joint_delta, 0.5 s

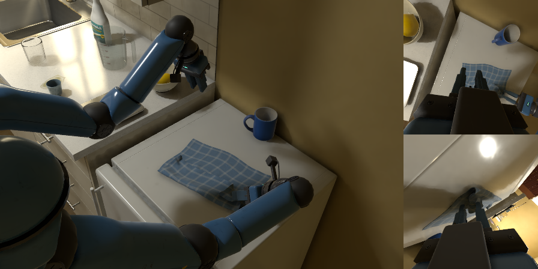R joints 6 38 50 46 -98 110, 628 -115 34, -9 73 -68, -90 23 36, 24. L joints -6 47 84 -4 -112 17, 706 162 245, 33 3 -94, 22 -98 5, 24. Torso joints 679. Camera 64 -546 922, 50 54 -68, 74 -67 2

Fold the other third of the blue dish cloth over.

R526529526489447473500
